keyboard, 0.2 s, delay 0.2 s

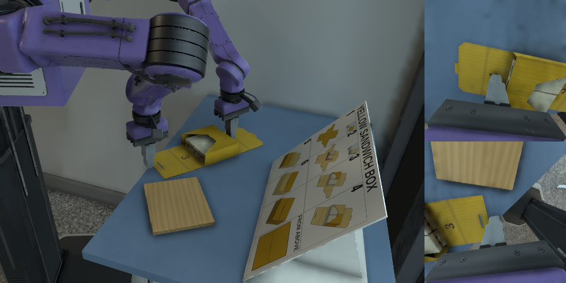R -140 563 785, 0 100 0, -82 0 -57, 0. L 88 559 943, 6 100 4, -81 7 -58, 0. Base. Camera 592, 3 53 85, 100 -5 0

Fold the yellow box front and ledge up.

R> f6 L> a1 f4
